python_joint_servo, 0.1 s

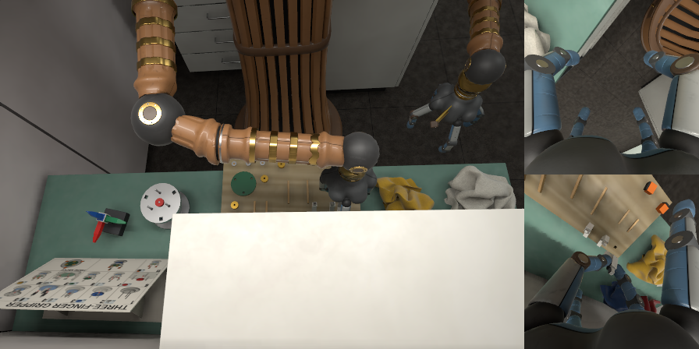R joints 5 75 -95 90 75 -85 3, 590 175 193, 1 1 -100, 12 99 1, 8, tips 0 -14 178, 129 0 171, 0 14 178, -115 0 177. L joints -59 -55 67 131 50 -97 104, 340 500 109, 0 0 -100, -1 -100 0, 150, tips 0 85 179, 85 0 179, 0 -84 179, -84 0 179. Torso joints 499. Base. Camera 861 50 1125, -33 -10 -94, -1 99 -10
right.servo_j([0.087, 1.315, -1.650, 1.567, 1.302, -1.481, 0.051])
right.gripper.move(0.008)
right.move_thumb(0.000, -0.014, 0.178)
right.move_index(0.129, 0.000, 0.171)
right.move_middle(0.000, 0.014, 0.178)
right.move_ring(-0.115, 0.000, 0.177)
left.servo_j([-1.030, -0.964, 1.170, 2.278, 0.866, -1.694, 1.811])
left.gripper.move(0.150)
left.move_thumb(0.000, 0.085, 0.179)
left.move_index(0.085, 0.000, 0.179)
left.move_middle(0.000, -0.084, 0.179)
left.move_ring(-0.084, 0.000, 0.179)
torso.move(0.499)
base.move(0.000, 0.000, 0.000)

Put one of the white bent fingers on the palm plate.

right.servo_j([0.196, 1.326, -1.648, 1.683, 1.314, -1.515, 0.141])
right.gripper.move(0.000)
right.move_thumb(0.000, -0.001, 0.171)
right.move_middle(0.000, -0.005, 0.167)
left.servo_j([-1.031, -0.964, 1.171, 2.278, 0.866, -1.695, 1.811])
left.move_index(0.084, 0.000, 0.179)
left.move_middle(0.000, -0.085, 0.179)
left.move_ring(-0.085, 0.000, 0.179)
